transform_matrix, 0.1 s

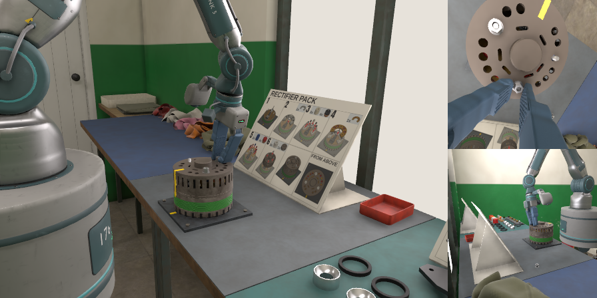R 410 247 132, -13 22 -97, -49 83 26, 17. Camera 328 -632 399, 10 96 -27, 99 -11 0
matrix: -0.861 -0.492 -0.130 0.410 -0.509 0.832 0.221 0.247 -0.001 0.257 -0.967 0.132; gripper: 0.017

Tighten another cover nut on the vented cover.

matrix: -0.770 -0.616 -0.164 0.408 -0.638 0.745 0.197 0.247 0.001 0.257 -0.967 0.133
